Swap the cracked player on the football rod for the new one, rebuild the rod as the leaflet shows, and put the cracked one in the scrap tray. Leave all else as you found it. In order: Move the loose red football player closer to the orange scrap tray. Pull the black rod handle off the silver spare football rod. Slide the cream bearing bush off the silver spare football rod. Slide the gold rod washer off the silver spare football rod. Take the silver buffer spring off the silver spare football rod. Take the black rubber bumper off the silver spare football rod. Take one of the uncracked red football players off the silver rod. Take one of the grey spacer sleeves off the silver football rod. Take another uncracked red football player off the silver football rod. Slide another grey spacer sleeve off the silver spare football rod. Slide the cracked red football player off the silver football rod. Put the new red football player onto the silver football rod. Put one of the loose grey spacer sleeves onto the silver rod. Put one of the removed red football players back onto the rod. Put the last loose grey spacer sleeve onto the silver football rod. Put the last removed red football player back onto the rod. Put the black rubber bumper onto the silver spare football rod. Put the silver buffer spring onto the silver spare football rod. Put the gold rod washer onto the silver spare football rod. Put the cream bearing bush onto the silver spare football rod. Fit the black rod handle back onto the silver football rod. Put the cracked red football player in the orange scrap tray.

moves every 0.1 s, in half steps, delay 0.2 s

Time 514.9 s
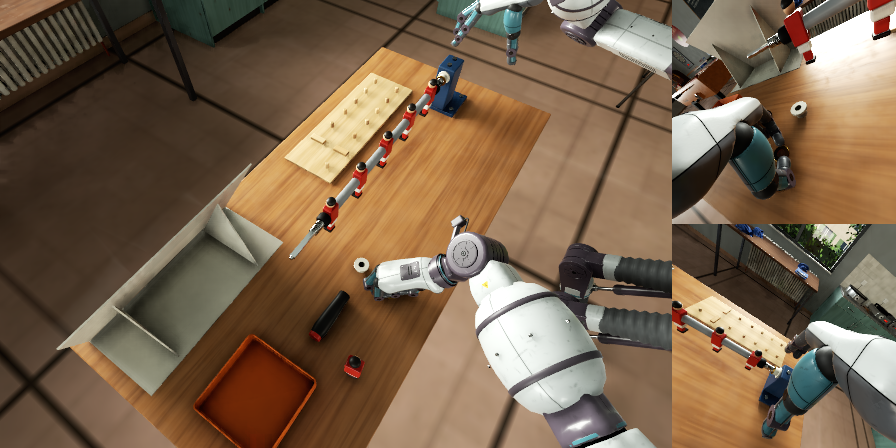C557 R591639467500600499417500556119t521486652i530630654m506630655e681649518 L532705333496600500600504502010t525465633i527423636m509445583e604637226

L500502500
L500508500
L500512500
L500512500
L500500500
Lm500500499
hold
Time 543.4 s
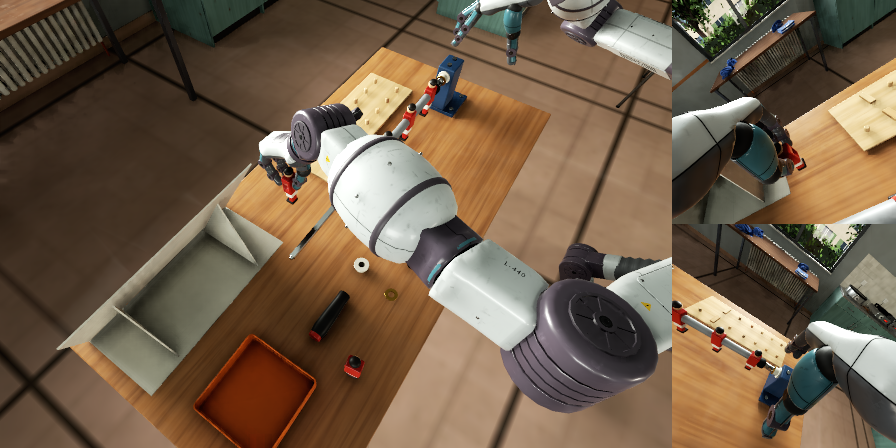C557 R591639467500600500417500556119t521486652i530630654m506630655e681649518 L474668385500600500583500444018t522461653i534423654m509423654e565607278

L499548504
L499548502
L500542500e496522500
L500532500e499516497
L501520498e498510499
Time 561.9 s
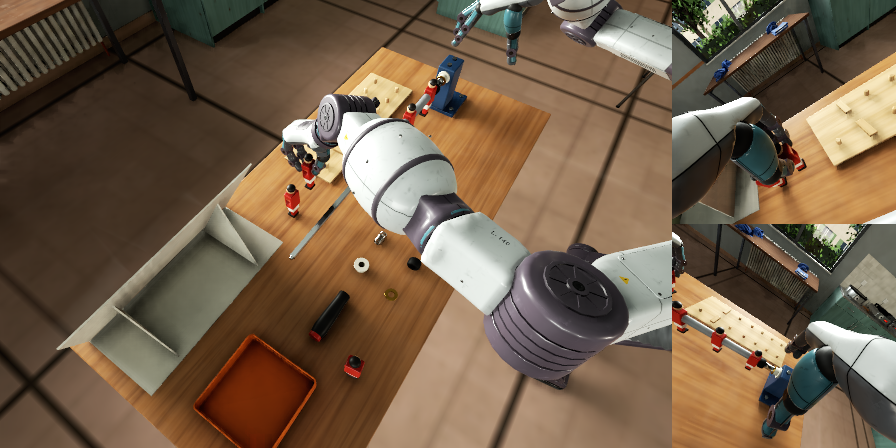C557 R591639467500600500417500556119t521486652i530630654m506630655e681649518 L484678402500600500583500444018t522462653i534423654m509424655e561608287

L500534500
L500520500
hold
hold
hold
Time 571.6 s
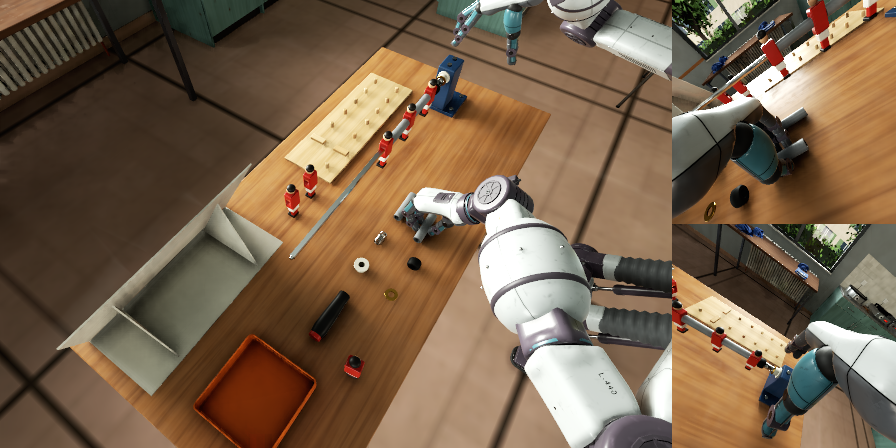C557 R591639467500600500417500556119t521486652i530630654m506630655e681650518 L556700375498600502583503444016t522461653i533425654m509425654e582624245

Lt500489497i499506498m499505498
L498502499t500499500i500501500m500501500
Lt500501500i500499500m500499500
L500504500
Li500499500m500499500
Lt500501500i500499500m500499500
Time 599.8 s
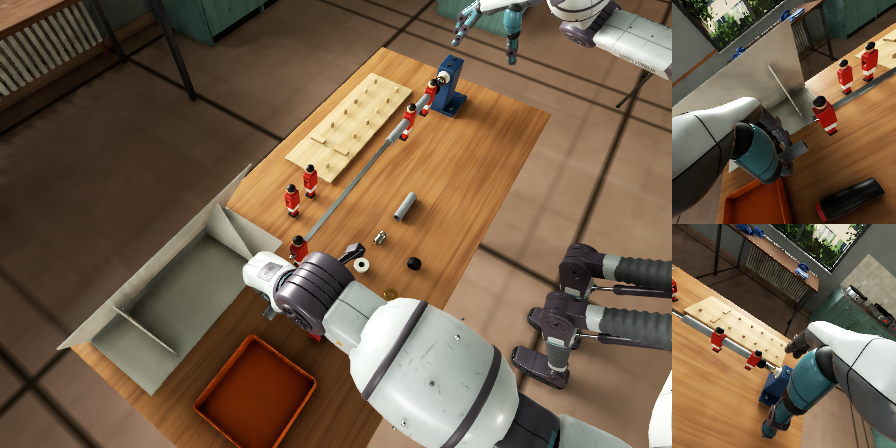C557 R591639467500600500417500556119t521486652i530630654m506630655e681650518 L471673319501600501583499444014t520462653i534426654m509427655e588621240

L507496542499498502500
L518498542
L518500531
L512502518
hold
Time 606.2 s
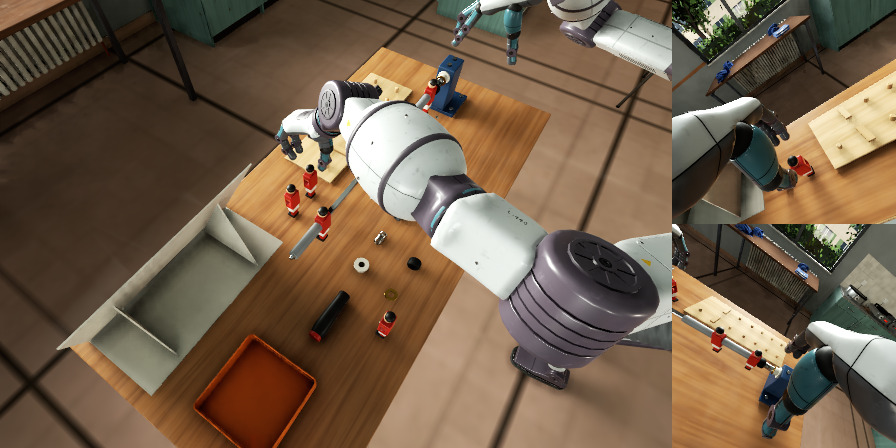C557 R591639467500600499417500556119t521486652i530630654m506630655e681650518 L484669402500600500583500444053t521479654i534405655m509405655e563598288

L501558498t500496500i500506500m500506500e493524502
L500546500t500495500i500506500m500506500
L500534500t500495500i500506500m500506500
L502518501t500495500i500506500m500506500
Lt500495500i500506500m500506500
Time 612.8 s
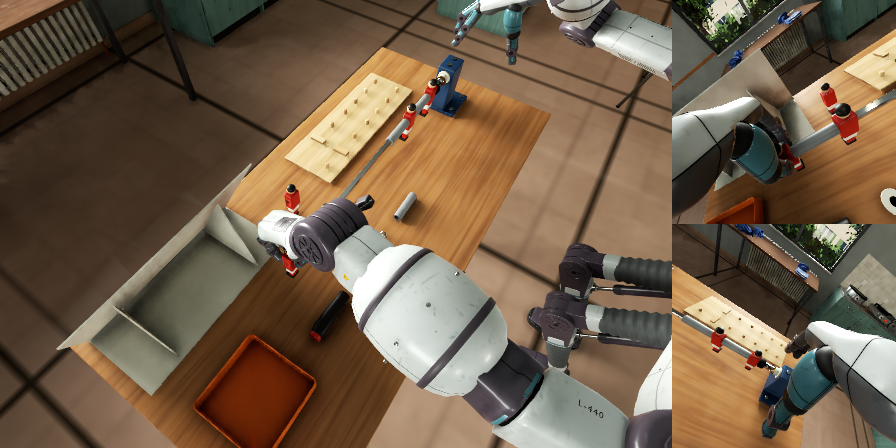C557 R591639467500600499417500556119t521486652i530630654m506630655e681650518 L477672340500600500583500444018t521463653i533424655m509424655e582616247

L507498509
L507498509
L507498509
L508498512
L507498509
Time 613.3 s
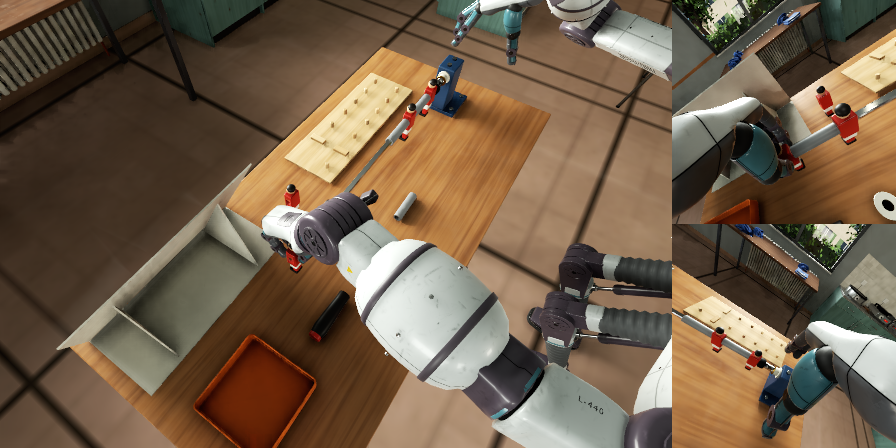C557 R591639467500600499417500556119t521486652i530630654m506630655e681650518 L479672342500600500583500444018t521463653i533424655m509424655e582616247

hold
hold
hold
Lt501488497i499507498m500507497
L501498503t499500500i500501500m500501500
Lt500501500i500499500m500499500
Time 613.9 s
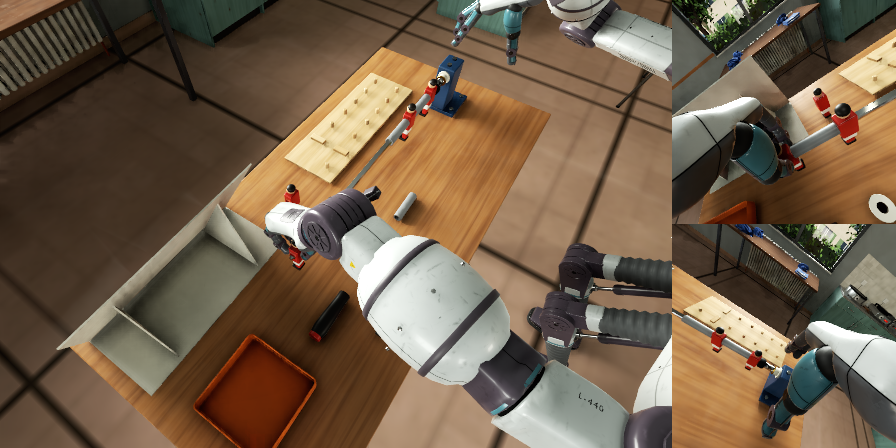C557 R591639467500600499417500556119t521486652i530630654m506630655e681650518 L480672344500600500583500444018t521463653i533424655m509424655e582616247

L503500503
Lt500500499i500499500m500499500
L502498501i500499500m500499500
L502486501t500504500i500495500m500495500
L502468501t501505500i500493499m500494499
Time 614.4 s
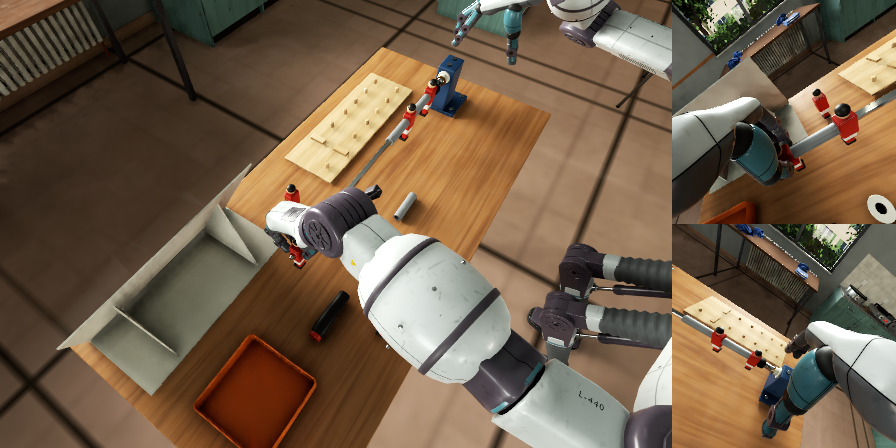C557 R591639467500600499417500556119t521486652i530630654m506630655e681650518 L481672345500600500583500444023t521466653i534422655m509422655e582616248

L500442500t501503500i500496499m500496499
L500422500t500499500
L506418502500502500500
L513430505t500498500
L531458508500500500500
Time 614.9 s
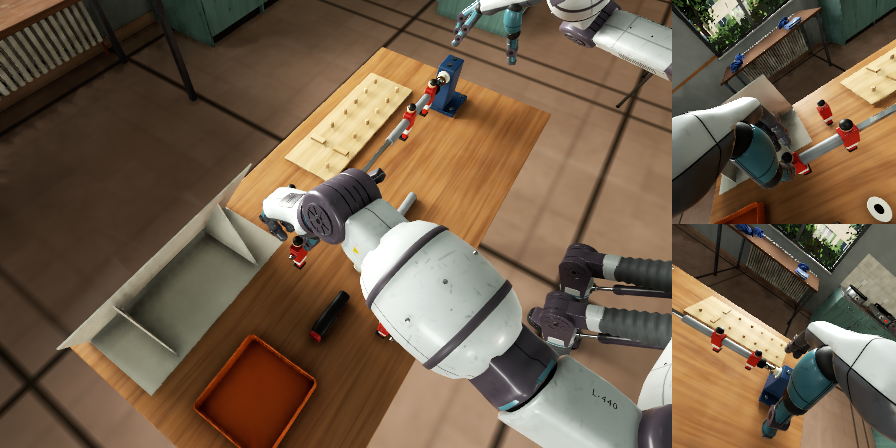C557 R591639467500600499417500556119t521486652i530630654m506630655e681650518 L481659345500600500583500444031t521469653i534417654m509417654e582613248

L552486514
L581510523
L603524534500500500500
L614536543
L615542552e515528478
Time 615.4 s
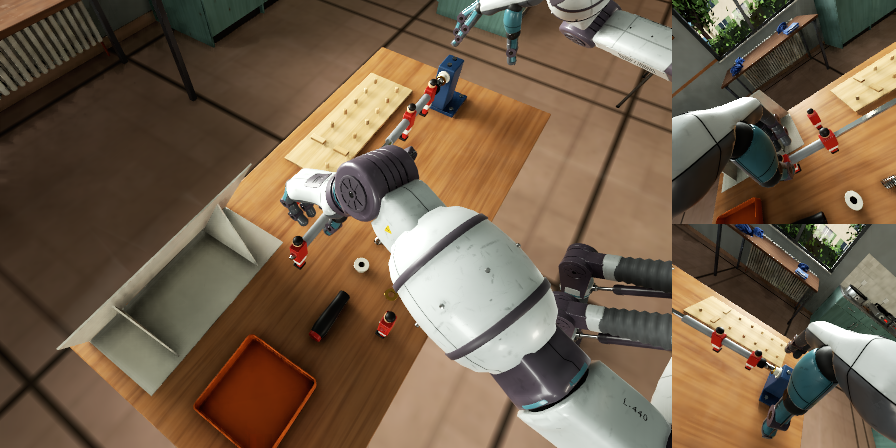C557 R591639467500600499417500556119t521486652i530630654m506630655e681650518 L494653349499600500583501444030t521467653i534417654m509417654e585613245

L609550560500500500500e506518490
L605554567e498506499
L597558577e483496515
L588560582503502499500e475482531
Re504494501 L578564587e465474544
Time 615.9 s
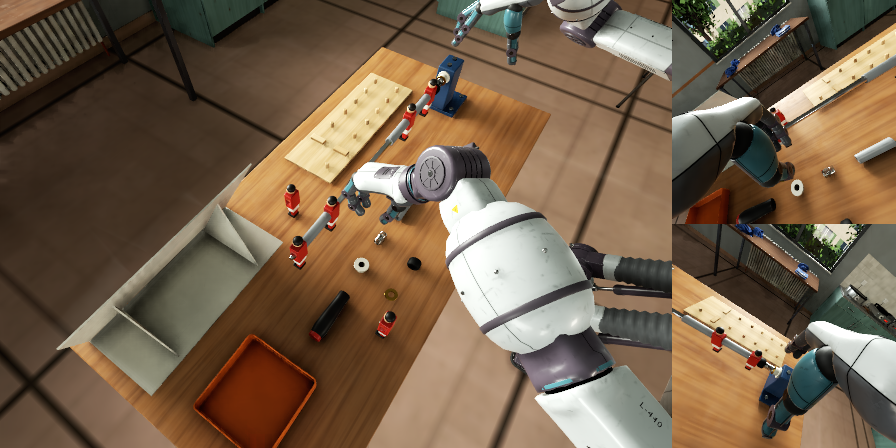C557 R591639467500600499417500556119t521486652i530630654m506630655e681650518 L522665363498600501583502444030t521467653i534417654m509417654e588618240

L568564585502500501500e457474554
L549566571
L533570552
L515558527
L506542511
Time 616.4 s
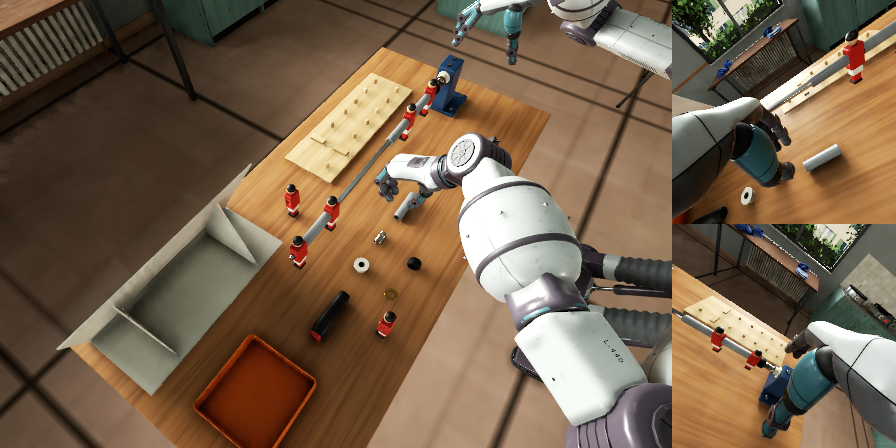C557 R591639467500600499417500556119t521486652i530630654m506630655e681649518 L540681383497600501583503444030t521467653i534417654m509417654e579612252

L502520501
L500506500
hold
hold
L508504507
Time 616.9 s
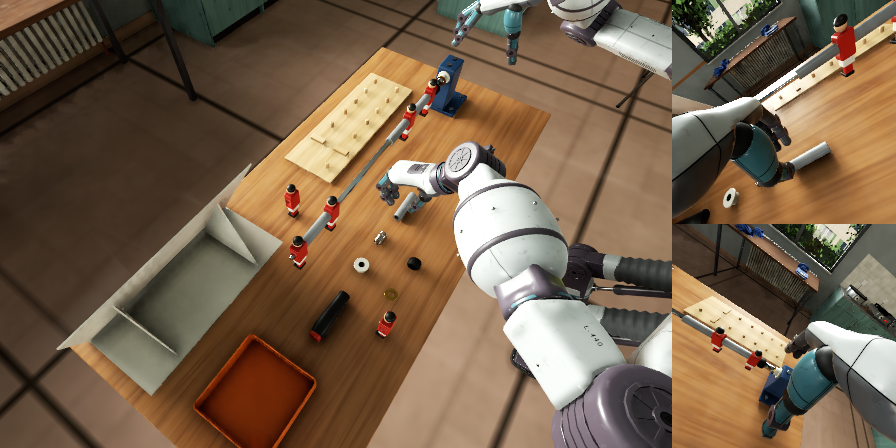C557 R591639467500600500417500556119t521486652i530630654m506630655e681649518 L541689386498600502583503444030t521467653i534417654m509417654e575612256

L515510517
L523518529500502500500
L524524533
L518536524
L510546513
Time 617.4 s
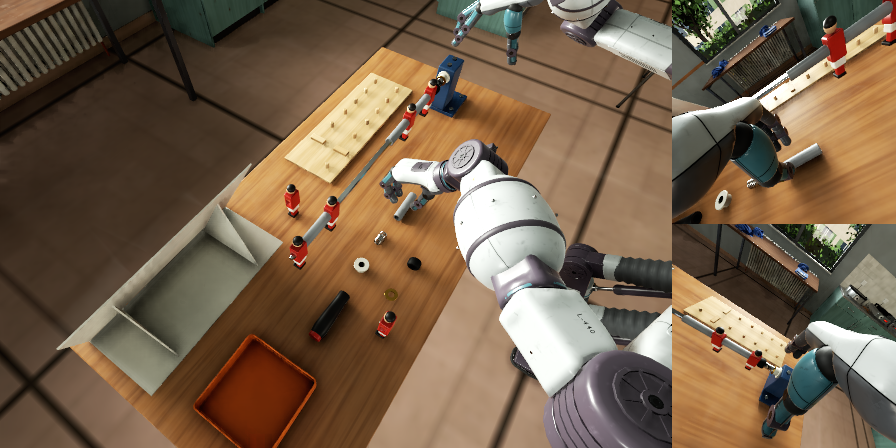C557 R591639467500600500417500556119t521486652i530630654m506630655e681649518 L544691390498600502582503443030t521467653i534417654m509417654e574611259

L503542503
L500532500e494518504
L500516500e497512501
L500506500
hold
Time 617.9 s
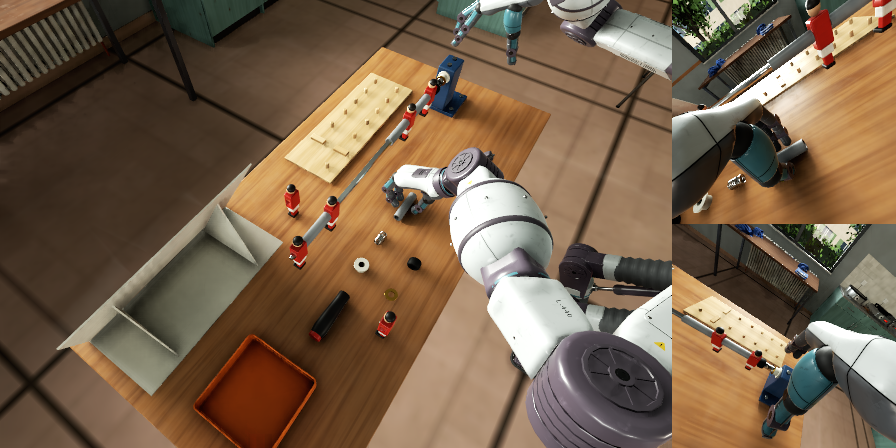C557 R591639467500600500417500556119t521486652i530630654m506630655e681649518 L546701392498600502582503443030t521467653i534417654m509417654e570613265

hold
Lt500498500i500503500m500503500
Lt500496500i500504500m500505500
Li500504500
Lt500496500i500504500m500505500
Lt500496500i500504500m500505500
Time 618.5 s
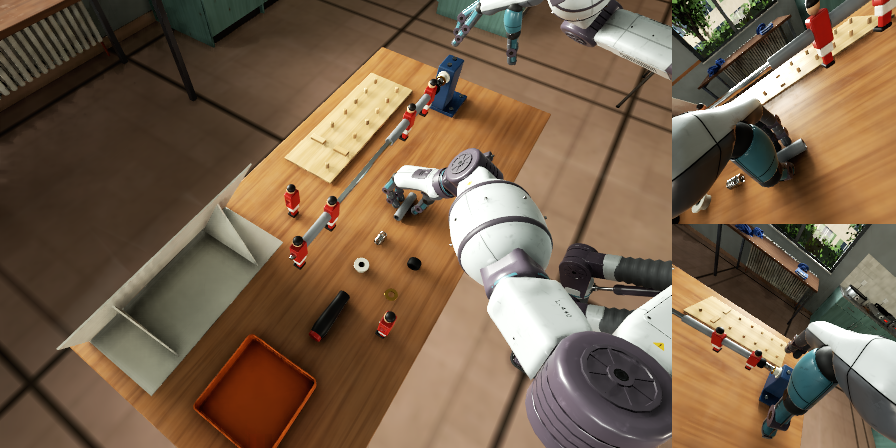C557 R591639467500600499417500556119t521486652i530630654m506630655e681649518 L546700392498600502582503443026t521466653i534419654m509419654e570613265

Lt500496500i500504500m500505500
Lt500495500i500504500m500505500
Lt501500500i500502500m500499500
Lt501491498i499503499m500504498
Lt502482494i499507497m499508496
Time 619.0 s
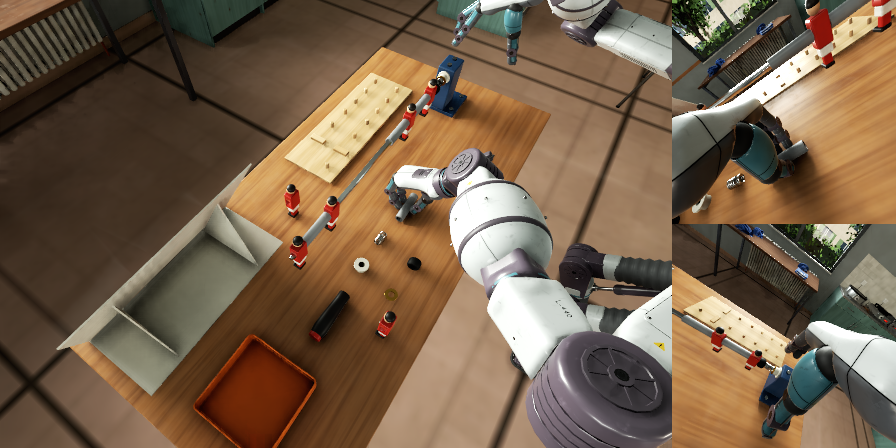C557 R591639467500600499417500556119t521486652i530630654m506630655e681649518 L547700392498600502582503443017t521463654i534425655m509426655e570613265

Lt503475492i498510496m499511495
hold
Li498511496m500511495
Lt502477493
Li499511497
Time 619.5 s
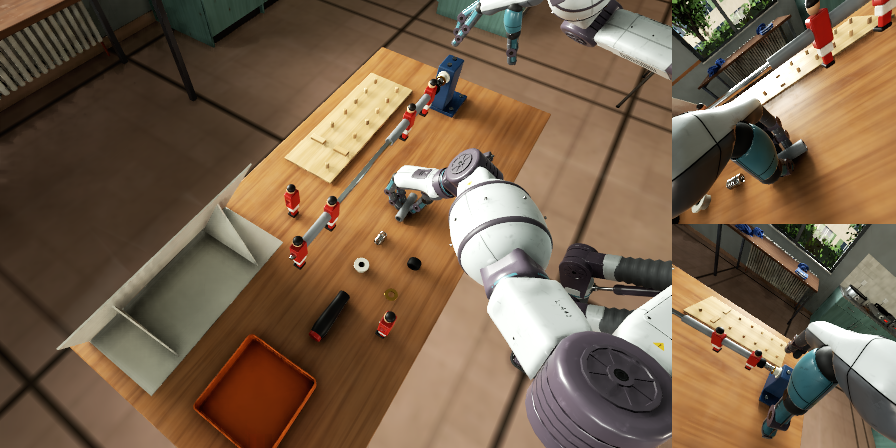C557 R591639467500600499417500556119t521486652i530630654m506630655e681649518 L546701392498600502582503443015t521461653i533425654m509426654e570613265

hold
hold
L498488499
L498474499
L498454495
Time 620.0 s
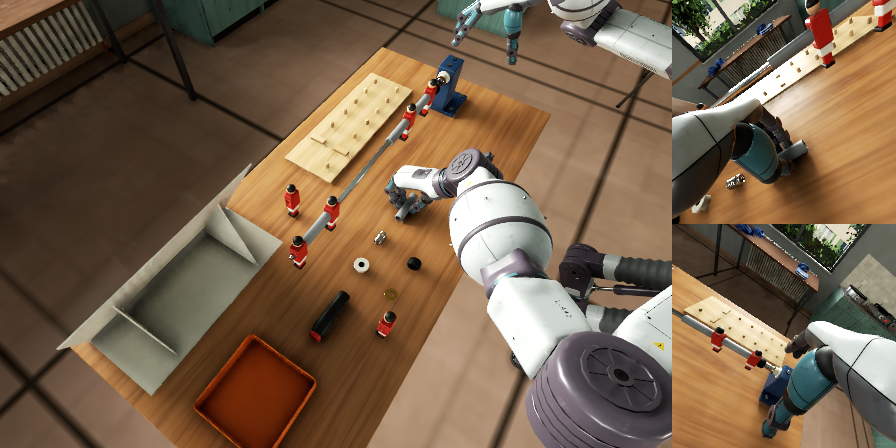C557 R591639467500600499417500556119t521486652i530630654m506630655e681649518 L546700392498600502582503443014t521461653i534426654m510426654e570613265

L497444486
L489442461
L480450436
L470454408
L464452391498500499500
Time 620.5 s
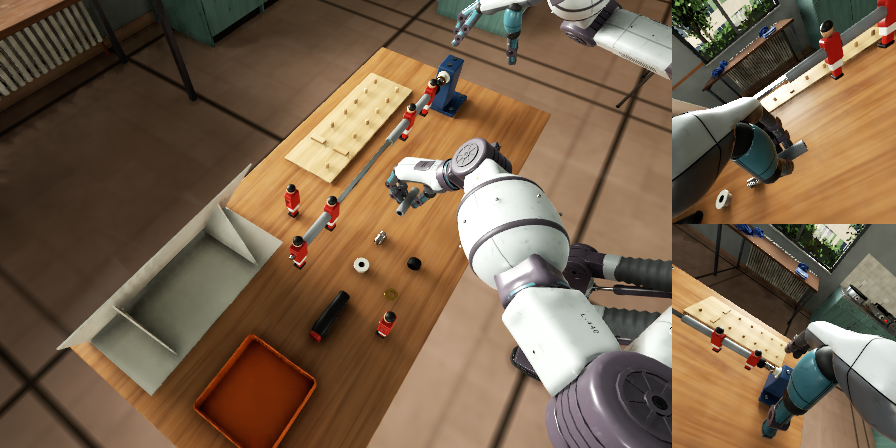C557 R591639467500600499417500556119t521486652i530630654m506630655e681649518 L545688387497600502582503443014t521461653i534426655m510426654e574611259

L459452381
L456452382
L449456385499500497500
L439460388
L426468393
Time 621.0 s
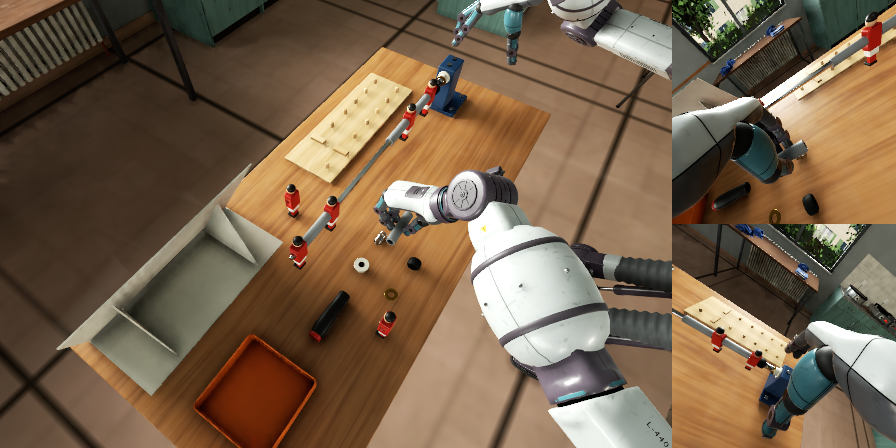C557 R591639467499600499417500556119t521486652i530630654m506630655e681649518 L534676359498600502582503443014t521461653i534426655m510426654e592625235

L415472400
L404480411
L394486419
L385496431
L380500440498498499500
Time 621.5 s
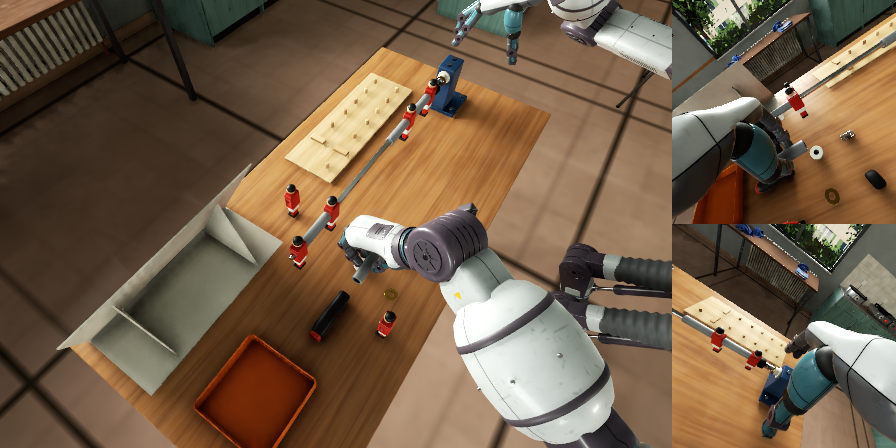C557 R591639467499600499417500556119t521486652i530630654m506630655e681649518 L513669334499600502582502443014t521461653i534426655m510426654e602636227

L376506449
L376508455e453448537
L376510460e447452546
L385510465e448460550
L406510482
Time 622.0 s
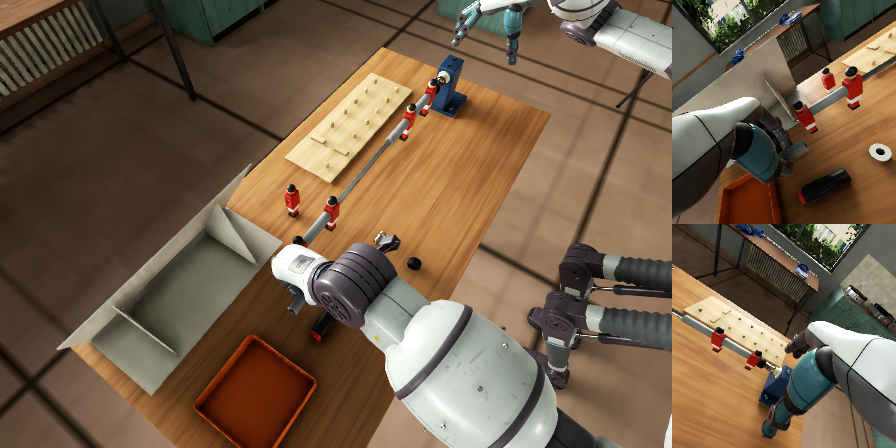C557 R591639467500600500417500556119t521486652i530630654m506630655e681649518 L483670319501600501583500444014t521461653i534426655m510426654e594626233

L433508501
L466504525
L494502543
L513502548497500501500
L521502545
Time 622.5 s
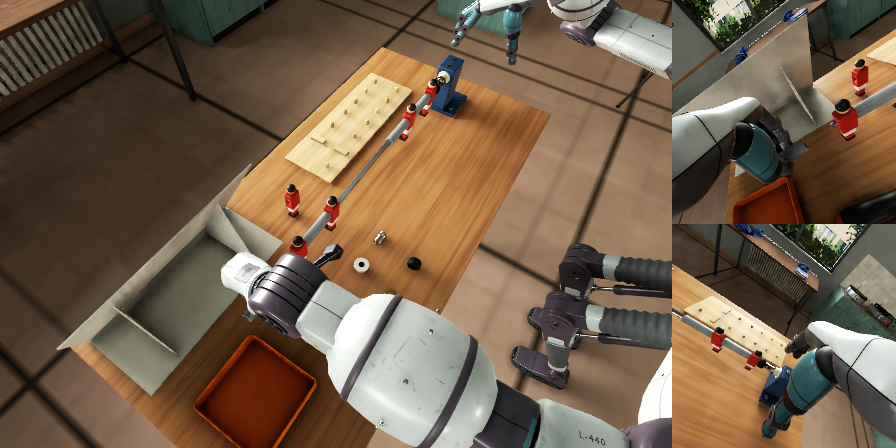C557 R591639467500600500417500556119t521486652i530630654m506630655e681649518 L465672318500600501583500444014t521461653i534426655m510426654e583617245

L522502537
L519500527
L511500515
hold
hold
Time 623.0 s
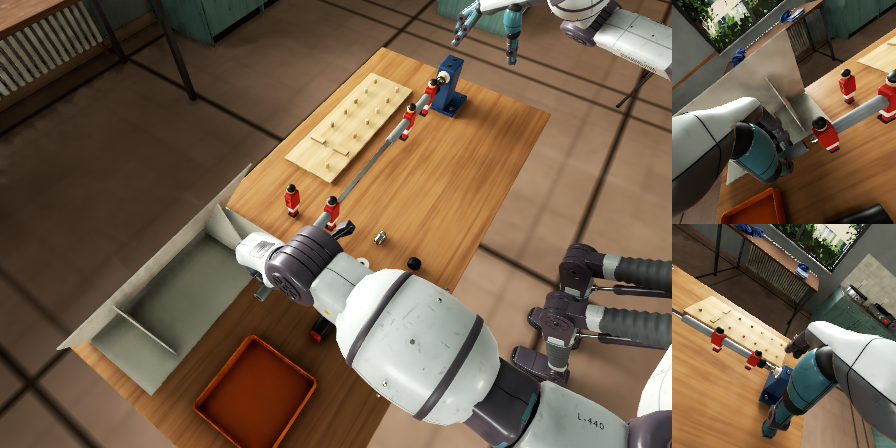C557 R591639467500600499417500556119t521486652i530630654m506630655e681649518 L469672328500600500583500444014t521461653i534426655m510426654e583616246

hold
hold
L503498503
L503498508
L504498510
L506500511
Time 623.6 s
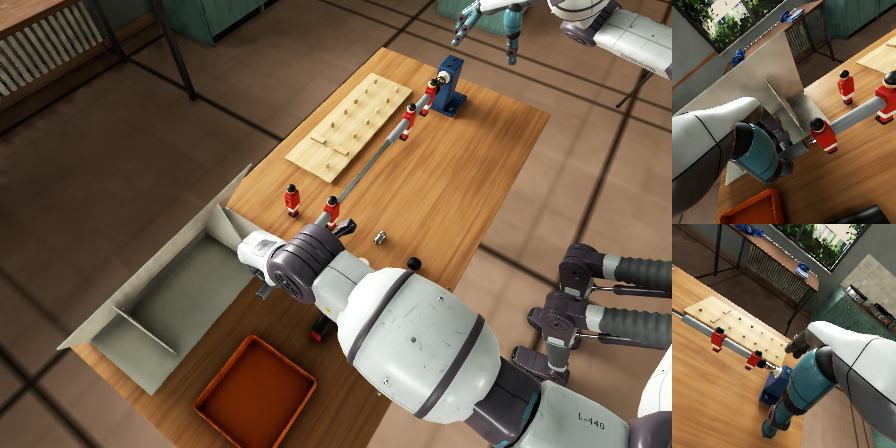C557 R591639467500600499417500556119t521486652i530630654m506630655e681649518 L470672328500600500583500444014t521461653i534426655m510426654e583616246

L507500509
L507500509
L507500509
L507500509
L504500506
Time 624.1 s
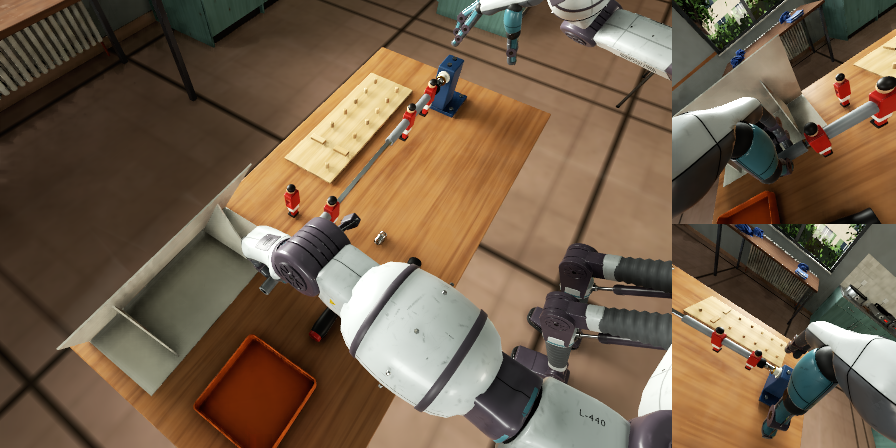C557 R591639467500600499417500556119t521486652i530630654m506630655e681649518 L471672331500600500583500444014t521461653i534426655m510426654e583616246

hold
hold
L505500509
L513500520
L527500541
L536500555
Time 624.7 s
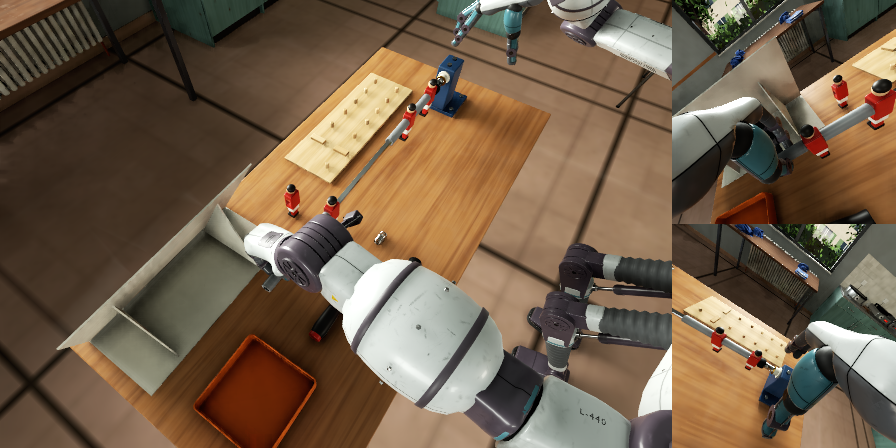C557 R591639467500600499417500556119t521486652i530630654m506630655e681649518 L472672332500600500583500444014t521461653i534426655m510426654e583615246

L541498564
L540498561e495496507
L531500547
L520500531
L511500515
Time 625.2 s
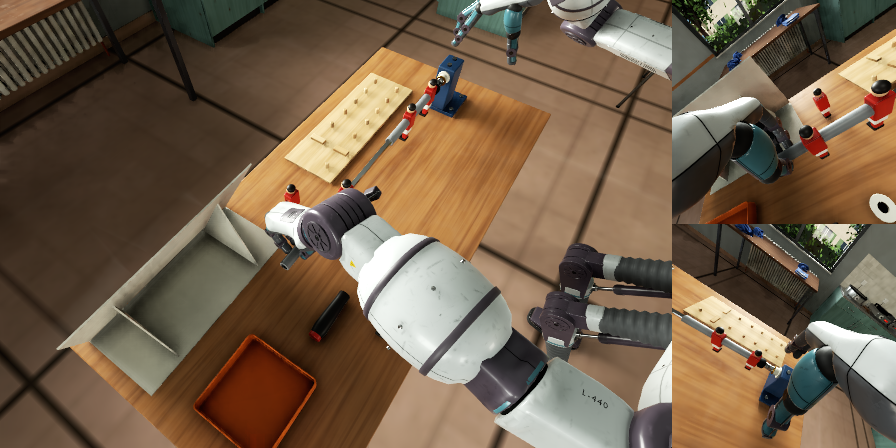C557 R591639467500600499417500556119t521486652i530630654m506630655e681649518 L481672345500600500583500444014t521461653i534426654m510426654e582614248

hold
hold
hold
L500500500t501488497i499505498m499506498
L501500503t499500500i500501500m500501500
Lt500501500i500499500m500499500
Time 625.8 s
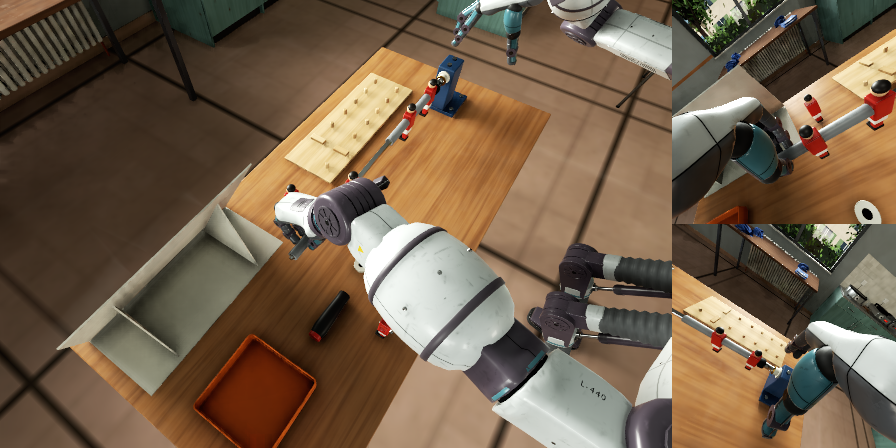C557 R591639467500600499417500556119t521486652i530630654m506630655e681649518 L484672350500600500583500444015t521461653i534426654m510426654e581613249

L501500503
L501500503t500500499i500499500m500499500
L501496503i500499500m500499500
L502484501t500504500i500494500m500495500
L502466501t501508500i500491500m500490499
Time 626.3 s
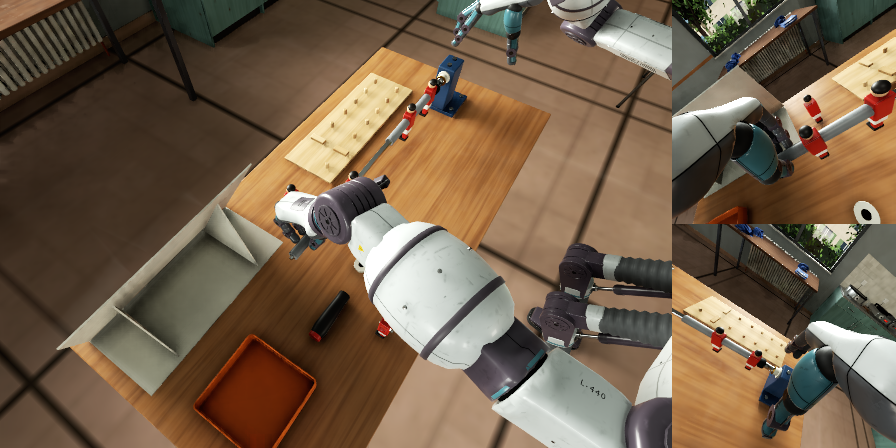C557 R591639467500600499417500556119t521486652i530630654m506630655e681649518 L484672350500600500583500444019t521464653i534424655m510424655e581613249

L503442503t501510500i500489500m499488500
L505424509t500510500i500489500m499489500
L511428521t500510500i500489500m500490500
L515444538t500510500i500489500m500490500
L506458567i500492500m500492500e478466541
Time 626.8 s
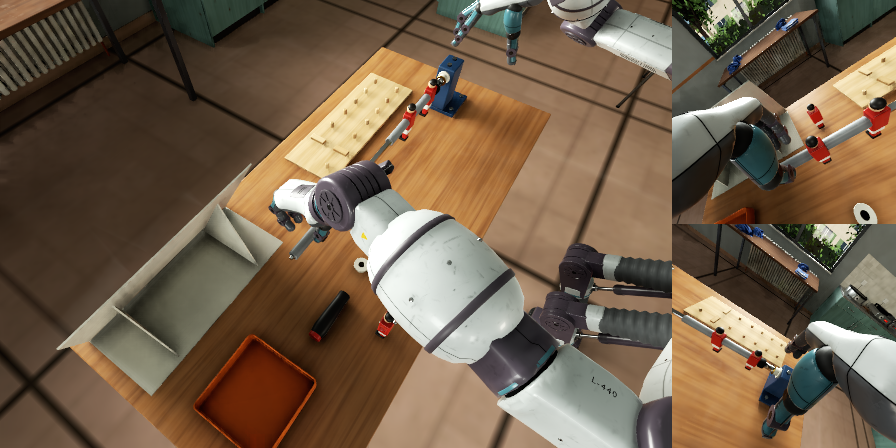C557 R591639467500600499417500556119t521486652i530630654m506630655e681649518 L485659351500600500583500444045t521475653i534410655m509410654e581609250

L489462593e463456567
L467474610
L450488611
L446510593
L453532570
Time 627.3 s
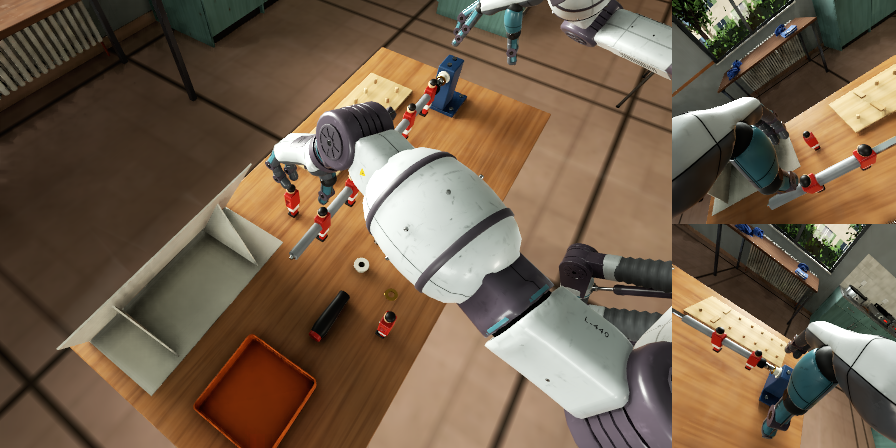C557 R591639467500600500417500556119t521486652i530630654m506630655e681649518 L484650369500600500583500444062t521484653i534401655m509401654e574600263

L468560543
L479578526
L489574511
L494552504e494524500
L500524500
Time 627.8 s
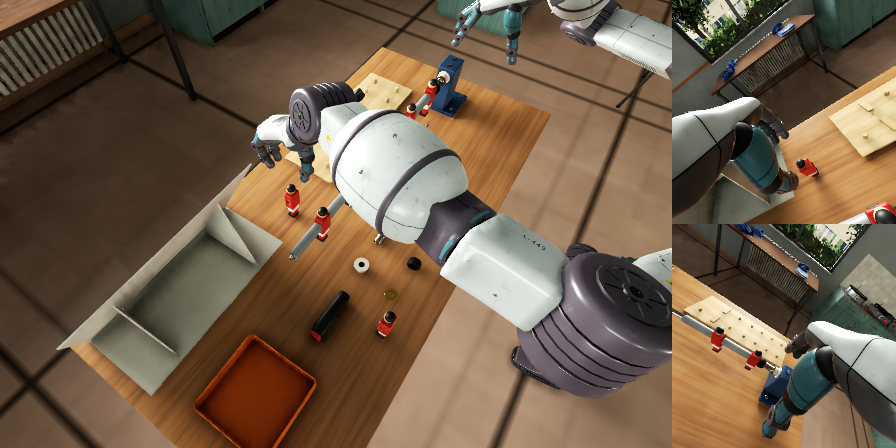C557 R591639467500600500417500556119t521486652i530630654m506630655e681649518 L474660386501600499583499444063t521484653i534400655m509400654e566597281

L501508498
hold
hold
L502502501500506500500t500497500i500502500m500502500
L504504500500510500500t500494500i500505500m500505500
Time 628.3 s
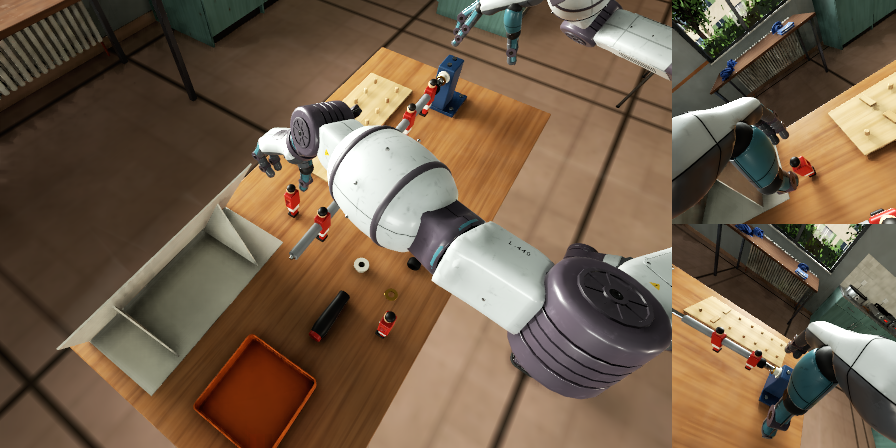C557 R591639467500600499417500556119t521486652i530630654m506630655e681649518 L473667386500600500583500444063t521484653i534400655m509400654e565600281

L504514500500514500500i500505500m500505500
L504526500501514498500t500496500i500505500m500505500
L503542499t500496500i500505500m500505500
L500552500i500505500m500505500
L500558500t500497500i500506500m500505500
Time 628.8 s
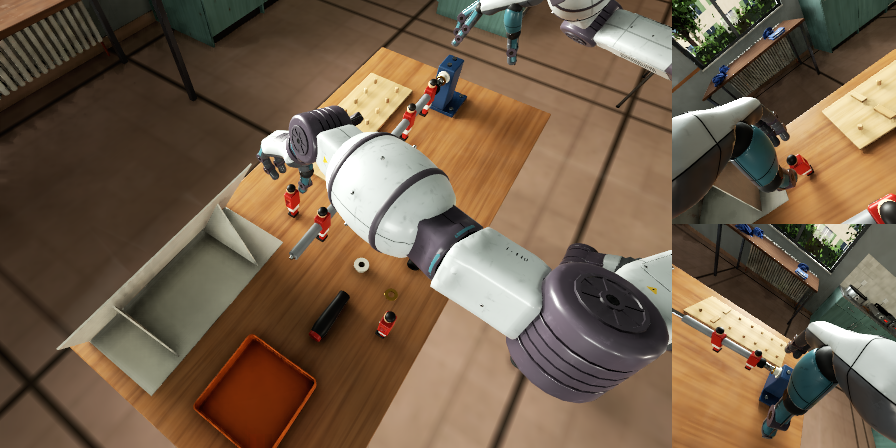C557 R591639467500600499417500556119t521486652i530630654m506630655e681649518 L474670386500600500577500437052t521478653i534406655m509406654e565603281

L500554500t500497500i500505500m500505500
L500544500t500496500i500506500m500505500
L500534500t500496500i500506500m500505500
L500516500t500496500i500506500m500505500
Lt500496500i500506500m500505500
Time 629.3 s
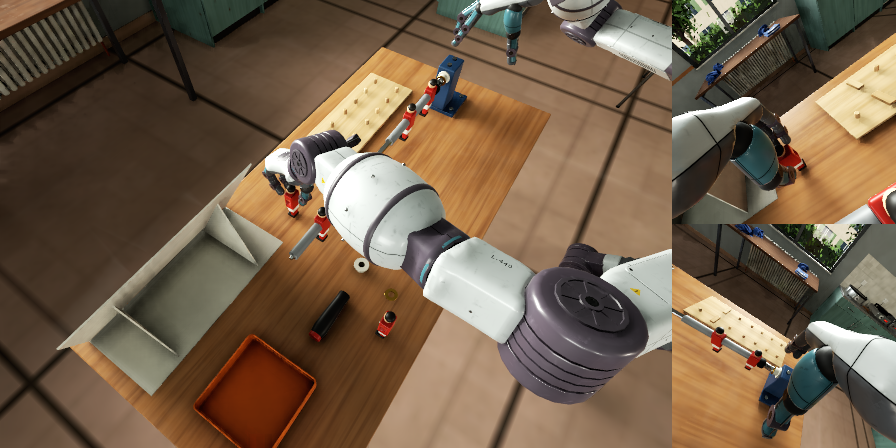C557 R591639467500600499417500556119t521486652i530630654m506630655e681649518 L474683386501600500577499436039t522473653i534414655m509414654e563607281

Lt500496500i500506500m500505500
Lt500496500i500506500m500505500
Lt500496500i500506500m500505500
Lt499500500i500501500m500505500
Lt500501500m500505500
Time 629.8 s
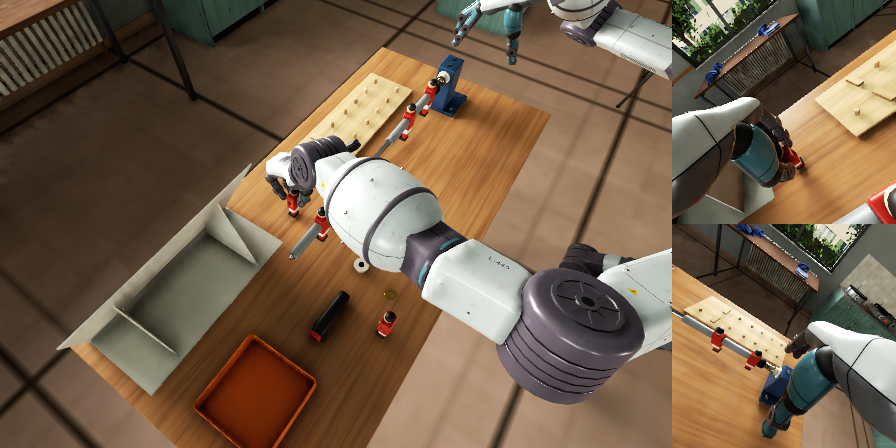C557 R591639467500600499417500556119t521486652i530630654m506630655e681649518 L474685386501600500577500436024t522468653i534424655m509422654e563607281

Lt500498500i499503499m500501500
Lt501488498i499507498m500503498
Lt502479495i498511497m499506497
Lt503474492i498513496m499510495
Lt503476493
